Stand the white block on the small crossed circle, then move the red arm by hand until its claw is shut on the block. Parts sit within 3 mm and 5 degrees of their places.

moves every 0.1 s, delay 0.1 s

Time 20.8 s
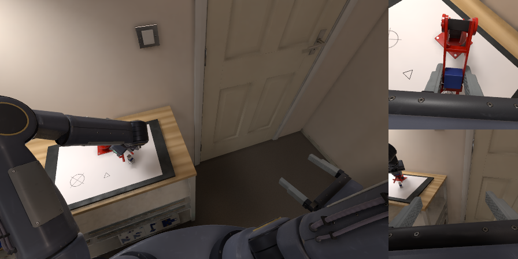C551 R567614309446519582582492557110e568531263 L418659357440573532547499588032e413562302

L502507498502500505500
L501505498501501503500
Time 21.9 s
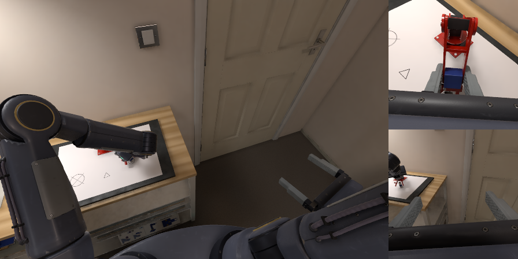C551 R567614310446519582582492557110e568531263 L419663357434567535547500588032e416565306

L499500499500501500540
L499499499500500500540
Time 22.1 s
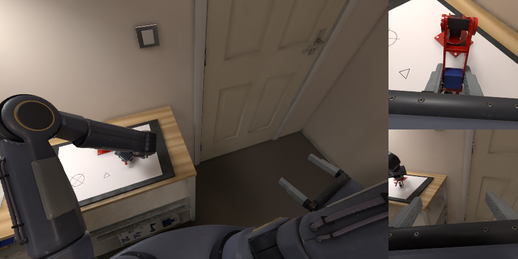C551 R567614310446519582582492557110e568531263 L419663357435567535547500588042e416565306

L499499499500500500527
L500499499
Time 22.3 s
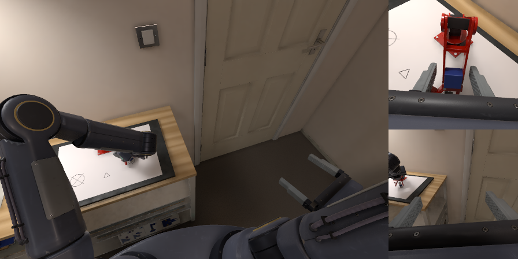C551 R567614309446519582582492557110e568531263 L419663357435567535547500588071e416565306

hold
L500500498
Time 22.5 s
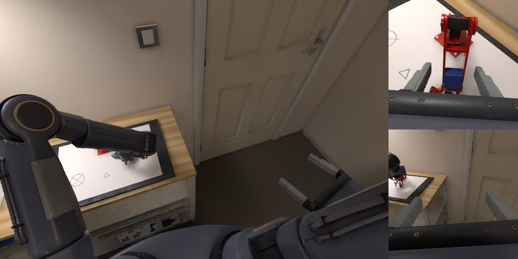C551 R567614309446519582582492557110e568531263 L419663357435567535547500588076e416564306

L504506494
L509512490500501500500
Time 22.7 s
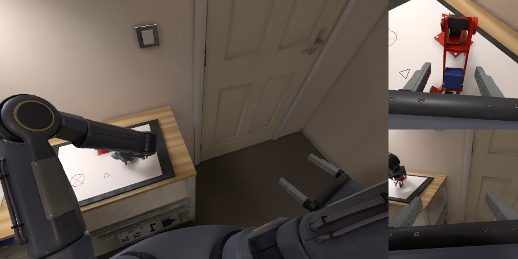C551 R567614309446519582582492557110e568531263 L419663356435567535547500588076e416565306

L511515488500502500500
L510514488
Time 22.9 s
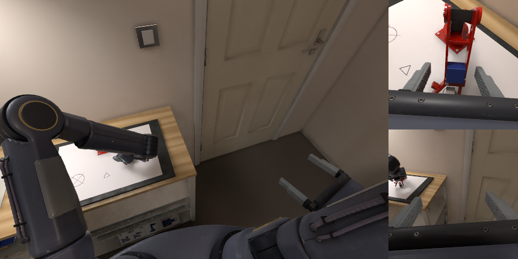C551 R567614309446519582582492557110e568531263 L421666354435567536548500588076e418567308

L508511491500501500500
L506507493
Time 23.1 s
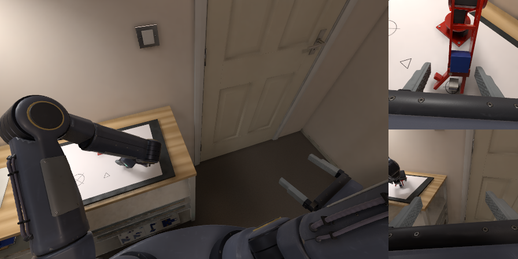C551 R567614309446519582582492557110e568531263 L424669352435567536549500587076e419568309

L503503496
hold
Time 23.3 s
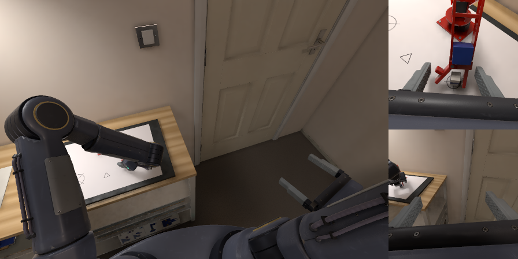C551 R567614309446519582582492557110e568530263 L425671351435567537549500587076e419569310

hold
hold
hold
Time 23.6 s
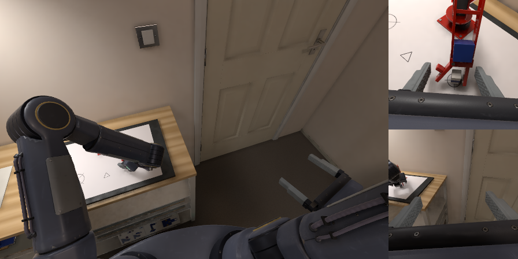C551 R567614309446519582582492557110e568531263 L425671351435567537549500587076e419569310

L499500499500501500500
hold
L499500499500500500500
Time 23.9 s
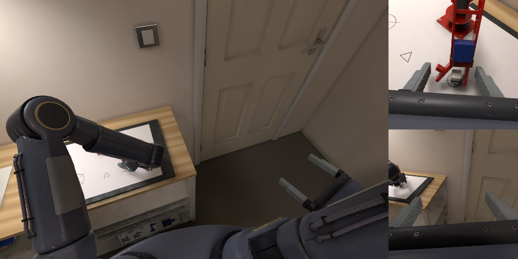C551 R567614309446519582582492557110e568531263 L425671351436567537550500587076e419569310

hold
hold
L500499498500500500471
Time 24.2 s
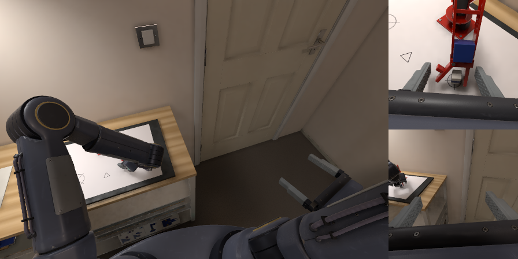C551 R567614309446519582582492557110e568531263 L425671351436567537550500587076e419569310

L500499498500500499461
hold
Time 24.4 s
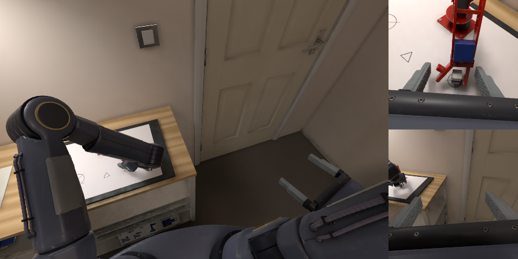C551 R567614309446519582582492557110e568531263 L425671351436567537550500587071e419569310

hold
L500500499
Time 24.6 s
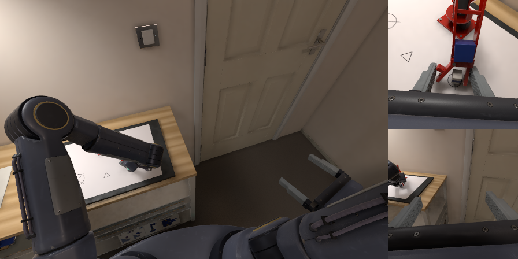C551 R567614309446519582582492557110e568531263 L425671351436568537549500587042e419569310

hold
hold
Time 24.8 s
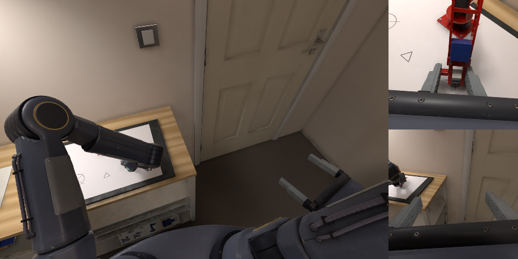C551 R567614309446519582582492557110e568531263 L425671351436568537549500587040e419569310

hold
hold
L500500499500500500517
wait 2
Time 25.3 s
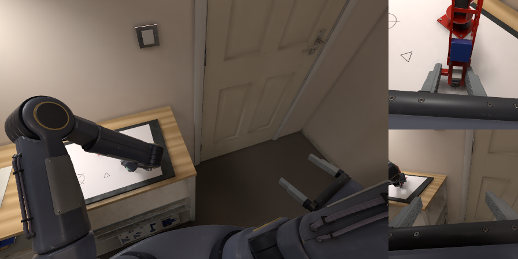C551 R567614309446519582582492557110e568531263 L425671351436567537549500587042e419569310

hold
hold
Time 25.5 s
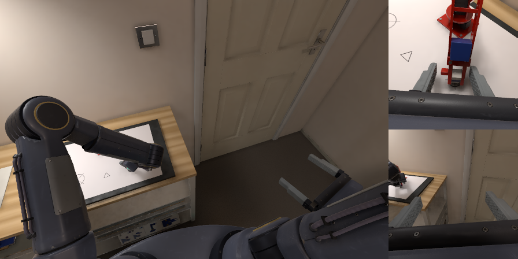C551 R567614309446519582582492557110e568531263 L425671351436568537550500587057e419569310

hold
L504494496e499498498
L512485492e502492496
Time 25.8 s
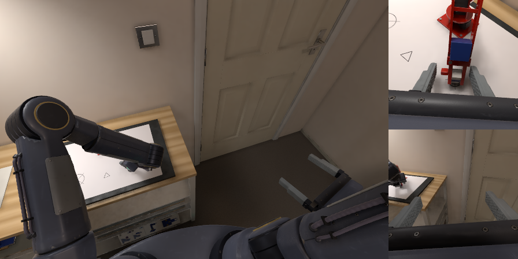C551 R567614309446519582582492557110e568531263 L425671350436568537549500587057e419569310

L519476487
L525469485
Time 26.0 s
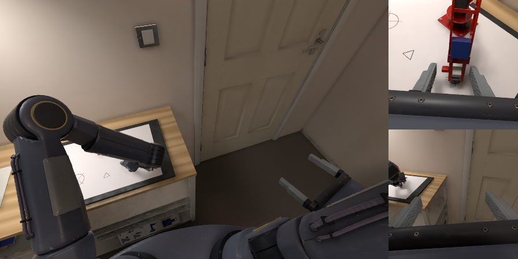C551 R567613309446519582582492557110e569530263 L428667349436568537550500587057e420566308

L528465483
L527463483
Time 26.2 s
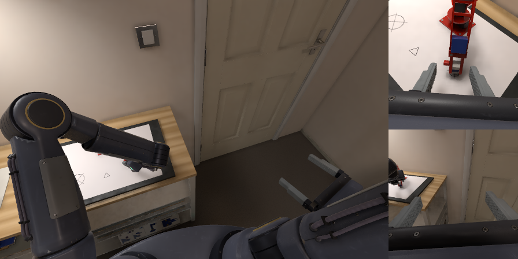C551 R567614309446519582582492557110e569531263 L434660345436568537550500587057e423561305

L524467485
L521472487
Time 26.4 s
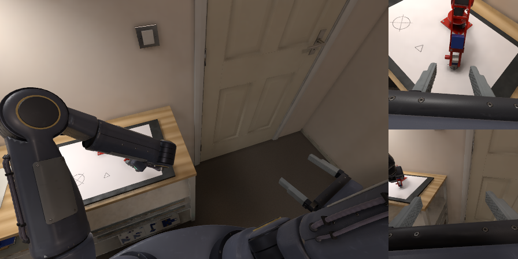C551 R567614310446519582582492557110e568531263 L440652342436568537550500587057e425556303

L514481491
hold
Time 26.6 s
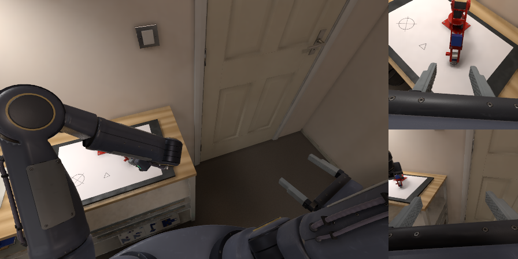C551 R567614310446519582582492557110e568531263 L444647340436568537550500587057e427554301

L501498498
L499500499
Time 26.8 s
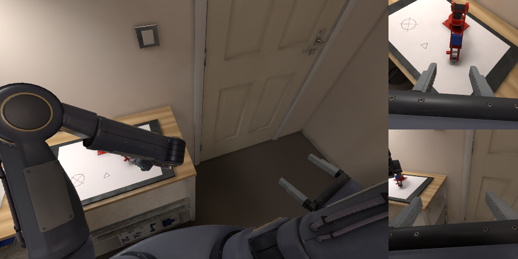C551 R567614310446519582582492557110e568531263 L445646339436568537550500587057e427554301

hold
hold
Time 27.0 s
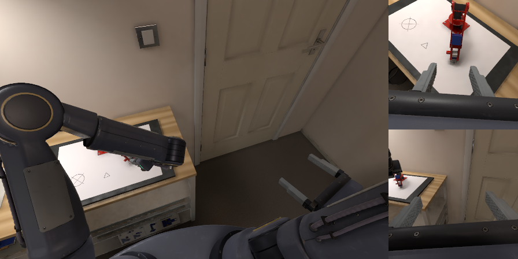C551 R567614310446519582582492557110e568531263 L445646339436568537550500587057e427554301

hold
hold
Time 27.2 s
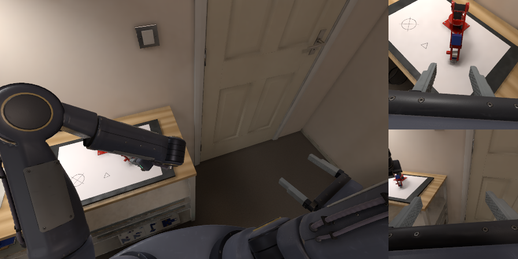C551 R567614310446519582582492557110e568531263 L445646339436568537550500587057e427554301

hold
hold
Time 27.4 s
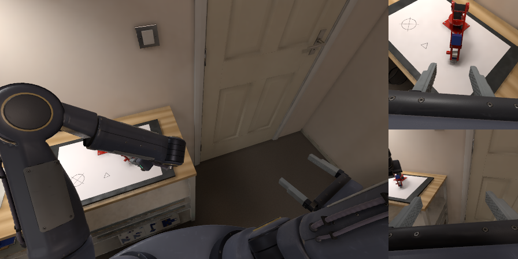C551 R567614310446519582582492557110e568531263 L445646339436568537549500587057e427554301

hold
